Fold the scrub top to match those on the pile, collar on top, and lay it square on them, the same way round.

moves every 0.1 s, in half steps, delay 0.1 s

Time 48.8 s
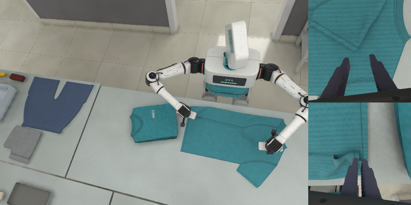C562 R495916425512595528411498546018e439837461 L611914357505598521599497489045e659833395

R527498499493526504500 L488486470487484500500
R529498499493528504500 L490486470487482500500
R530498501493528504500 L487488466485482501500
R532500500491528505500 L486490465485482501500
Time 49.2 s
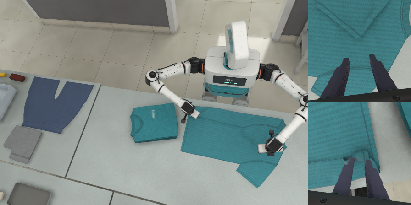C562 R502915425513597519424498565024e439835462 L608911349502599510600497504045e658831395

R531500498491530505500 L486492463485480499500e485484499
R531500498491532505500e508482493 L485492461485480499500
R529500499492532507500e511480488 L483494461485480501500
R530500501494532506500e513484483 L485498461485480501500
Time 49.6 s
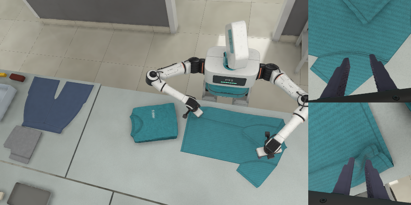C562 R508915425512599511439499580024e440833460 L605909342502600501598498518045e655829395

R532502502496532506500e516482478 L485498461485480499500
R533504504497532505500e522482472 L485500461484480497500
R533504504499532504500e527482468 L487502460484480495500
R533506506499532504500 L487506460485480492500
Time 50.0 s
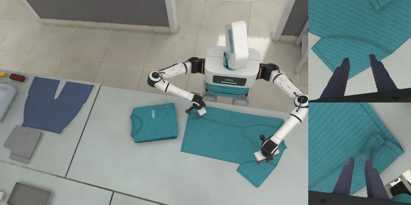C562 R516916425509599505461499592024e444828455 L601909333504599490594499533045e650828393

R533508506497532505500 L487510460487480492500
R531510505498530507500 L485512461487482494500
R527512504500530506500 L486512463487482494500
R525514505499530504500 L488516464487482494500
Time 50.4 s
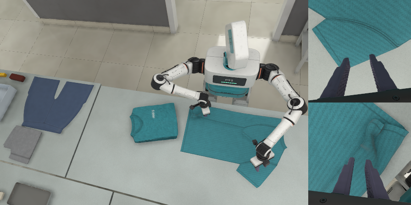C562 R523918426505600502484499599024e451824447 L598911324512598481588498547045e641829390

R518514504497528505500 L488518464487484494500
R513514502497526505500 L487518466489484493500
R509516501499524503500 L487518468490484495500
R504518501499522503500e518496486 L489518468490486495500e467532490
